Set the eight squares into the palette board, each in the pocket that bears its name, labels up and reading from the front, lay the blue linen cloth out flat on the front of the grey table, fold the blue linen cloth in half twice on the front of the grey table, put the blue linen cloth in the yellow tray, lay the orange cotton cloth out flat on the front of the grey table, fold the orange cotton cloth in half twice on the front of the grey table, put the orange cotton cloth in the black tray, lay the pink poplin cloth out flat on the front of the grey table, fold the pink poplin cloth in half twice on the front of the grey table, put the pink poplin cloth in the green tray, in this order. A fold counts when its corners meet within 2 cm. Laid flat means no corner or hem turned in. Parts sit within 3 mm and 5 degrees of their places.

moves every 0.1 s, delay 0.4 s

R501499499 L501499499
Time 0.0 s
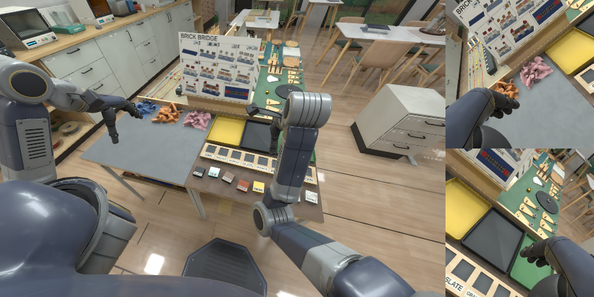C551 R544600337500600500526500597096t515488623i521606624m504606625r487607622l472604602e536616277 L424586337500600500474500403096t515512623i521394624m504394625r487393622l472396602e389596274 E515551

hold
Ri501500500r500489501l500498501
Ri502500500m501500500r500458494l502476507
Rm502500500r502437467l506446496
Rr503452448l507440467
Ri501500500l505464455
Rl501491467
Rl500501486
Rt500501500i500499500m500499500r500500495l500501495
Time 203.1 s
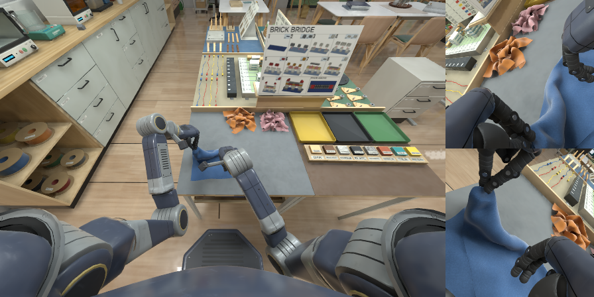C555 R501645328500600500483500598028t515526625i524568625m506568625r490540566l478539560e546632247 L467634347500600500434500425000t514457624i526453625m506450625r490457556l478458551e459627268 E500554

hold
hold
R501503500
R502507501
R501512501
R500516500
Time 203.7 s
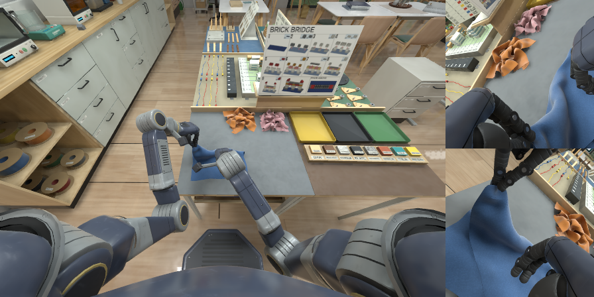C555 R498646327500600500485500599028t515526625i524568625m506568625r490540566l478539560e545632247 L467633349500600500434500425000t514457624i526453625m506450625r490457556l478458551e460625270 E500554

R500518500
R501516500
R501512499
R501508499
R500504499
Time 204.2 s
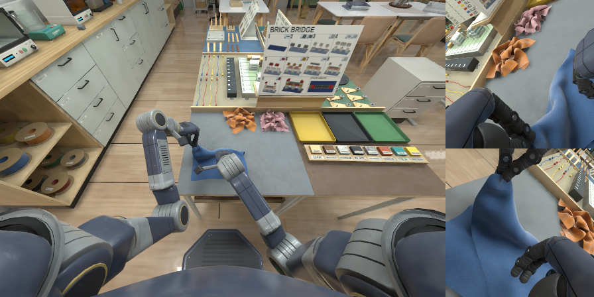C555 R498652328500600500485500599028t515526625i524568625m506568625r490540566l478539560e546632246 L467633348500600500434500425000t514457624i526453625m506450625r490457556l478458551e460625270 E500554

hold
hold
Rt500504500i500496500m500495500
Rt500505500i500495500
Rt500505500i500495500m500494500
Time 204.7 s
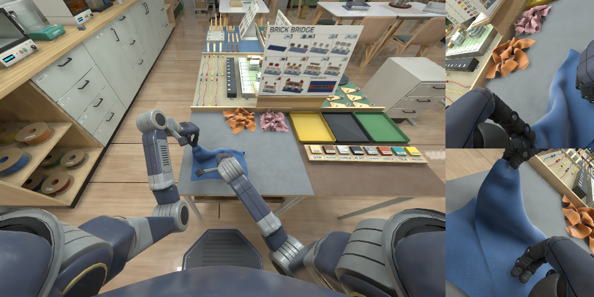C555 R498657328500600500485500599028t515526624i524568625m506568625r490540566l478539560e548632244 L467632349500600500434500425000t514457624i526453625m506450625r490457556l478458551e460625270 E500554

Rt500505500i500495500m500494500
Rt500505500i500495500m500494500
Rt500505500i500494500m500494500
Rt500506500i500494500m500494500
Rt500506500i500494500m500494500
Rt500507499i500494499m500494499
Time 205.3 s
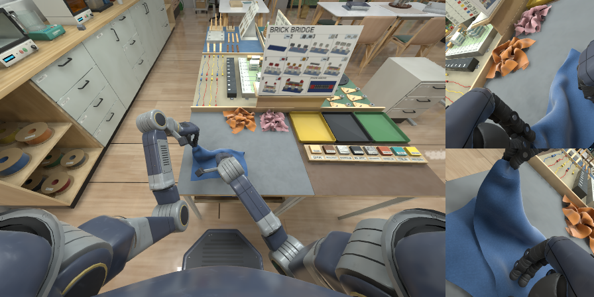C555 R498657328500600500485500599017t515530625i524562626m506561626r490540566l478539560e548632244 L467633349500600500434500425000t514457624i526453625m506450625r490457556l478458551e460625271 E500554

Rt500507499i500494499m500493499
Rt500507499i500494499
hold
Rt501506500
Rt501507500
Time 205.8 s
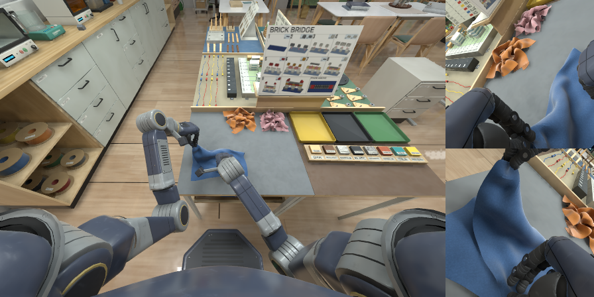C554 R498657328500600500485500599002t515536625i524553626m507552626r490540566l478539560e548632244 L467633349500600500434500425000t514457624i526453625m506450625r490457556l478458551e460625271 E500554

Rt500507499
Rt501506498m499497499l501500499
R501501499t501516495i498493498m499493497r500500498l501500498
R500498499t503525490i496489495m498488493r500500497l501500497
R500497499t504532485i494486493m498485491r500500497
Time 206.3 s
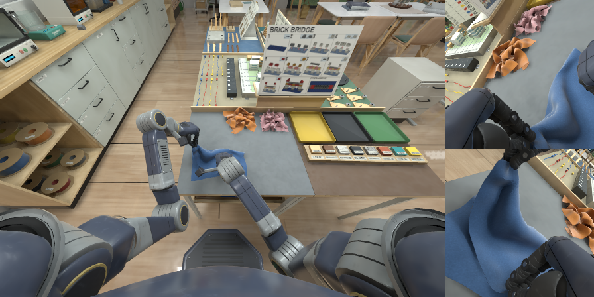C554 R498657328500600500485500599000t515540626i524548625m507548626r490540566l478539560e548632244 L467632349500600500434500425000t514457624i526453625m506450625r490457556l478458551e460625271 E500554

Rr500500497l500500497
Rt503529486i494488494r500500497
Rt503527487r500500497l500500498
Rr500500497l501501498
Rt500496500i499504501m501504500r500501498l500501498
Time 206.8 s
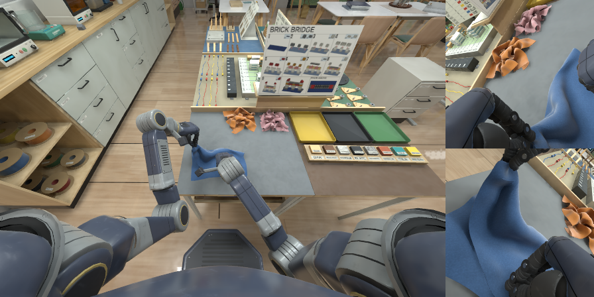C555 R498656328500600500485500599000t515545625i525546624m507547625r490540563l479539557e548632244 L467633349500600500434500425000t514457624i526453625m506450625r490457556l478458551e460625270 E500554

Rr500501501l500500501
Rr500500504l500499504
Rt501515494i497492497m499493496l500500503
Rt502523490i496488495m499490494r499501499l500501499
Rt502520491m499491495r500500497
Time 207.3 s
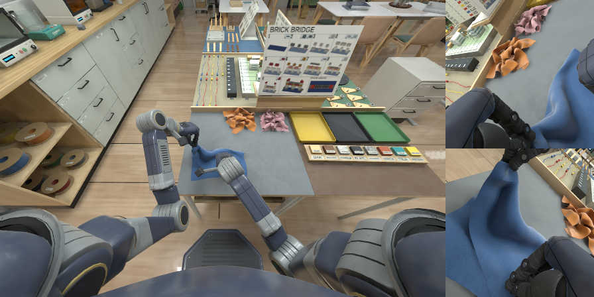C555 R498656328500600500485500599000t515547624i525548625m506547625r490540559l479540553e548632244 L467632349500600500434500425000t514457624i526453625m506450625r490457556l478458551e460625270 E500554

Rt501511495i498492496m499495497r500500497l500501498
R501497499t500507497i498493497m499497498r500501499
R502494500t501513495i497491497m500494497
R503490502500499500500t502518491i496489495m499492495r500501499l501500499
R505486502500498500500t501512495i497491496m499495497
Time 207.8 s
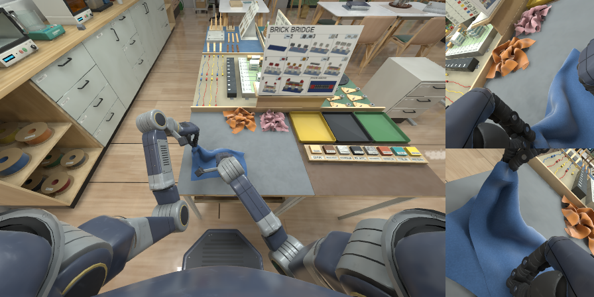C555 R498656328500600500485500599000t516548623i524551626m507548625r490541560l478540555e548632244 L467633348500600500434500425000t514457624i526453625m506450625r490457556l478458551e460625270 E500554

R507484502500497500500t501509497i498492497m499496498
R507485503t502516493i497489496m500492496
R506488503500498500500t502514493m500493496
R504492502t501507497i498493497m500496498
R502496500t500505498m499498499r500500501l500500501
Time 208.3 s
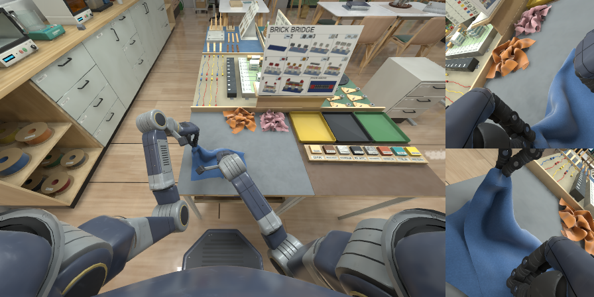C555 R500652329500600500484500599000t515548623i524552626m505548624r490542559l479541553e547632245 L467633349500600500434500425000t514457624i526453625m506450625r490457556l478458551e460625270 E500554

Rt501510496i498492497m499496498
R500499499t501513494i497490496m499494496
Rt501514494m500494496
Rr499500499l500500499
Rt502515493i496489495m500493496
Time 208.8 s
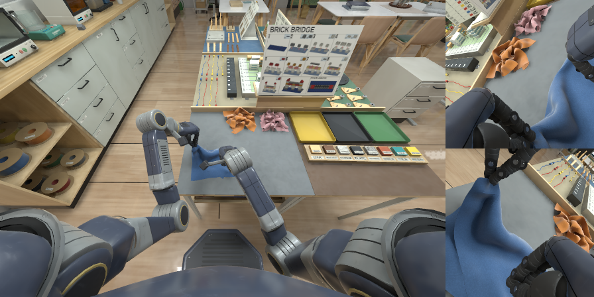C555 R502647330500600500481500598000t516548623i524552626m506548624r490542559l479541553e546632247 L467633348500600500434500425000t514457624i526453625m506450625r490457556l478458551e460625270 E500554

Rt501513494i496490496m499494497
hold
Rt501514494
Rt502515493i497489495m500493496
Rr500501499
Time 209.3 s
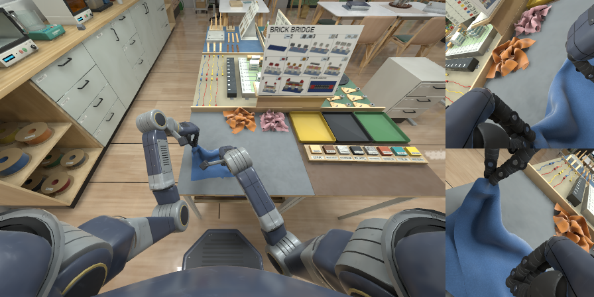C555 R502647330500600500481500598000t516549623i525551626m506548624r490542559l478541553e546632247 L467633348500600500434500425000t514457624i526453625m506450625r490457556l478458551e460625270 E500554

hold
Rt502517492i496489495
Rm500492495l500500499
Rr500500499
Rt503519490i496487495m501491495
Rt504520489i496486494l501501499
R500501498501500500500t503518490i496488494l500501500
R498503496502501500500t501503497i497498498m500502499r500500502l501500501
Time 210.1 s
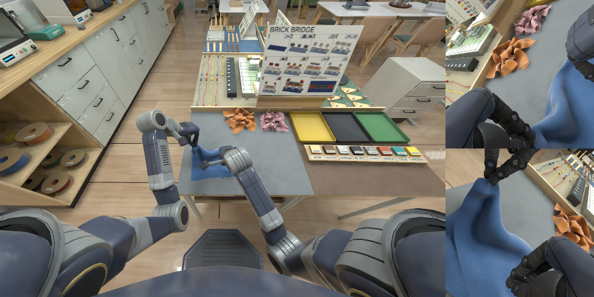C555 R502647330500600500481500598000t515550622i524551625m504547623r490542558l478541553e546632247 L467633348500600500434500425000t514457624i526453625m506450625r490457556l478458551e460625270 E500554

R496506492503502501500t499483502i499512501m501513501r500498507l501498505
R494511489504503501500t499473503i500517501m501517502r500499505l501498507
R494516488504503501500t499475504m501520503r500500502
R496519492t499483502i499510500r500500502l500499502
R498517497501501500500l500500501
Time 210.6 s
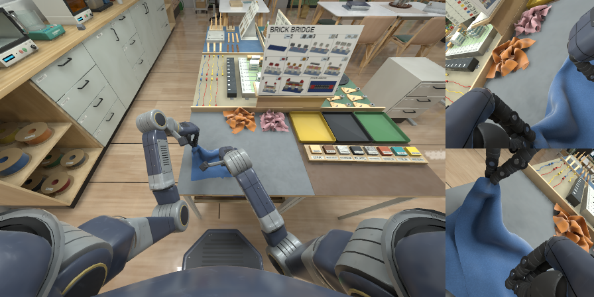C555 R502647330500600501481499598000t516552621i525550625m505547623r490542558l478542552e546632246 L467633348500600500434500425000t514457624i526453625m506450625r490457556l478458551e460625270 E500554

R500512499r500500502l500500501
R500507499r500500502
R501504499
R501504499
hold
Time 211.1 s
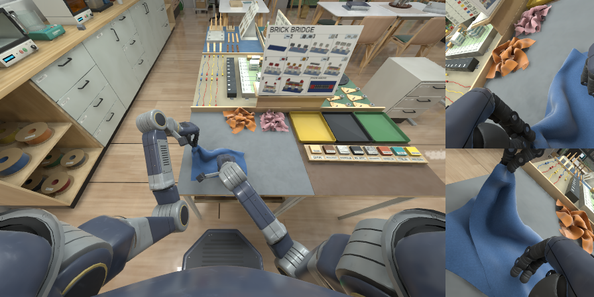C555 R499656326499600506485494599029t515525624i524568625m506569625r490541564l479539559e552633240 L467633349500600500434500425000t514457624i526453625m506450625r490457556l478458551e460625270 E500554

Rt501499501
Rt501503501i500495500m500496500
hold
Rt501505500i500495500m500496500
Rt500505500i500495500m500496500
Rt500505500i500495500m500496500
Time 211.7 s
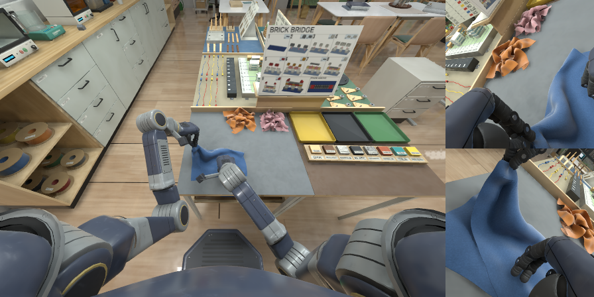C554 R499657326499600506485493599029t514525624i524569625m506569625r490541566l479539560e552633240 L467633349500600500434500425000t514457624i526453625m506450625r490457556l478458551e460625271 E500554

Rt500504500i500494500m500496500
Rt500504500i500494500m500495500
Rt500504500i500494500m500495500
Rt500504500i500494500m500495500
Rt500504500i500494499m500495500
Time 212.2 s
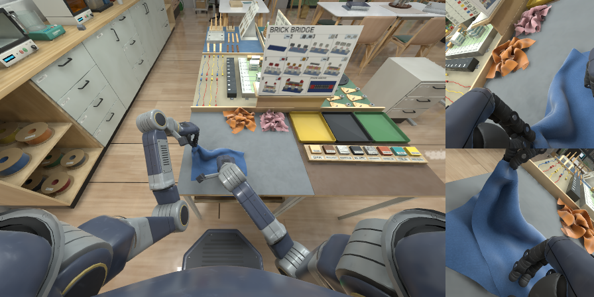C554 R499657326499600506485494599015t515531624i524560626m506562625r490541566l479539560e552633240 L467633349500600500434500425000t514457624i526453625m506450625r490457556l478458551e460625271 E500554

Rt501503500i500494499m500495500
Rt501503500i499495499m500495500
Rt500503500m500495500
Rt500504500m500495500
Rt500504500
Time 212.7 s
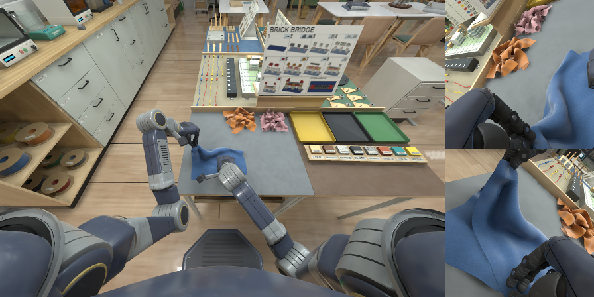C554 R499657326499600507485493599000t514538624i524551625m506554625r490541566l479539560e552633240 L467633349500600500434500425000t514457624i526453625m506450625r490457556l478458551e460625271 E500554

R501503499t500505500
R501500499t500506500
R501498499t500506499
R501497500t501505498i499497499m500497499
Rt502514494i498493497m499493496r500500498l500500498
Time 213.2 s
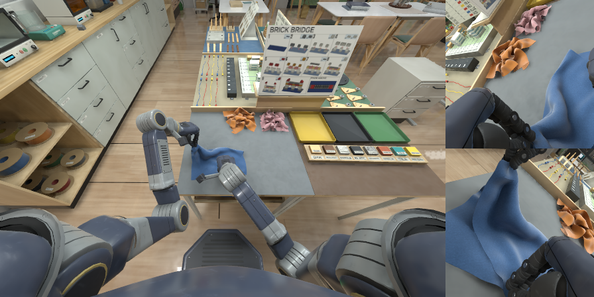C555 R499657326499600507485493599000t515540625i524548625m506548626r490541566l479539560e552633240 L467633349500600500434500425000t514457624i526453625m506450625r490457556l478458551e460625271 E500554

Rt503524489i496488495m498488493r500500497
Rt504529486i495485493m498487491r500500497l501500497
Rr500500497
R500500499t500498501i500502501m500505501r500500497l500500498
Rr500501500l500501500
